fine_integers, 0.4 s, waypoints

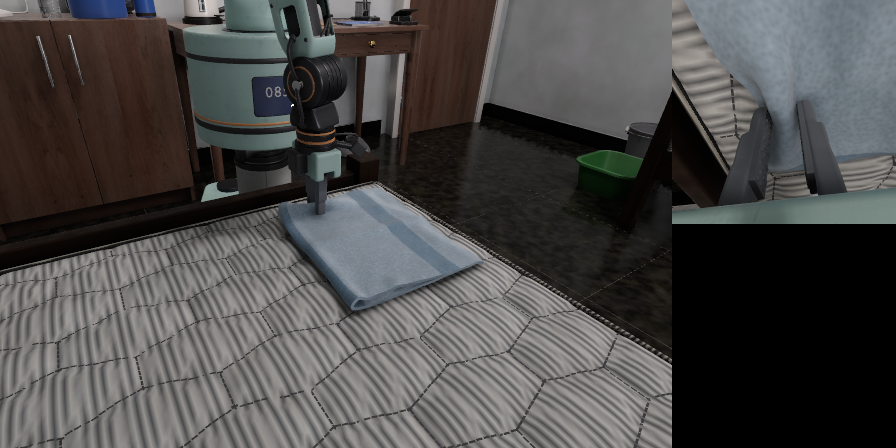R 506 -100 561, -1 0 -100, 100 0 -1, 20. Camera 1078 -413 914, -74 46 -50, 52 86 2
50564,-10017,56145,-22151,-22137,61,1985

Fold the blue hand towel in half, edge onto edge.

49548,-10023,56598,-22163,-22145,57,5389
